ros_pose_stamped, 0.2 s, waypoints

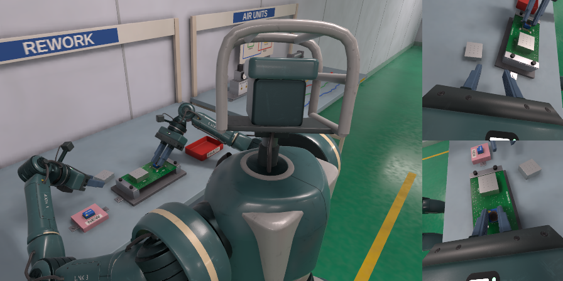R 534 -101 67, -3 73 -68, 100 4 1, 21. L 590 112 64, 13 -75 -65, -98 -17 0, 47. Base. Camera -220 422 655, 60 -64 -49, -72 -69 1
right_pose: {position: {x: 0.5342, y: -0.1009, z: 0.0667}, orientation: {x: -0.634, y: -0.663, z: -0.277, w: 0.286}}
right_gripper: {position: 0.0209}
left_pose: {position: {x: 0.5897, y: 0.1123, z: 0.0639}, orientation: {x: 0.695, y: -0.584, z: 0.322, w: 0.268}}
left_gripper: {position: 0.0468}
base: {forward: 0.0000, left: 0.0000, turn_left: 0.000}

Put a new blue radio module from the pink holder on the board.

right_pose: {position: {x: 0.5339, y: -0.1011, z: 0.0657}, orientation: {x: -0.634, y: -0.664, z: -0.275, w: 0.286}}
right_gripper: {position: 0.0000}
left_pose: {position: {x: 0.5531, y: 0.1451, z: 0.0725}, orientation: {x: 0.672, y: -0.609, z: 0.310, w: 0.286}}
base: {forward: -0.0002, left: 0.0001, turn_left: 0.000}
